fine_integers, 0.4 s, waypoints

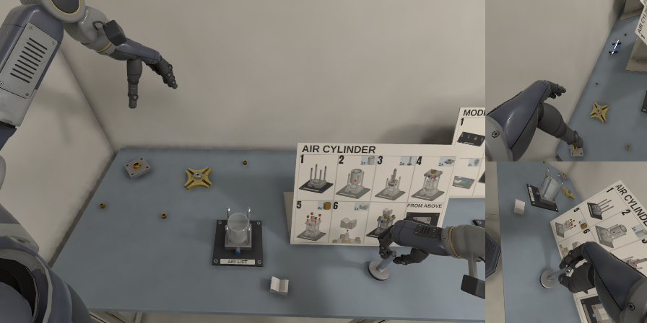R 441 -264 98, 0 0 -100, 50 87 0, 8, tips 15 35 124, 24 59 126, 6 57 125, -10 40 62, -21 39 56. L 559 363 378, 0 0 -100, -93 38 0, 96, tips 15 12 123, 21 -106 124, 4 -106 125, -13 -107 122, -28 -104 102. Base. Head 15 45. Camera 112 21 668, 68 18 -71, 26 -97 0
44100,-26392,9803,8081,30355,-38,827,1498,3502,12417,2401,5940,12575,592,5717,12510,-958,3990,6244,-2070,3899,5640,55908,36259,37839,-17508,26040,5,9600,1502,1202,12307,2111,-10566,12423,399,-10620,12530,-1255,-10689,12155,-2815,-10437,10222,0,0,0,2626,7867

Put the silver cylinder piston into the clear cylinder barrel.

44118,-23838,16001,7811,30422,-36,0,1604,4364,12122,2316,5517,12456,577,5309,12375,-956,3992,5842,-2072,3928,5362,55915,36237,37842,-17511,26046,-13,9600,1501,1198,12309,2111,-10566,12424,400,-10619,12530,-1256,-10691,12154,-2816,-10436,10223,-1,18,2,2626,7842
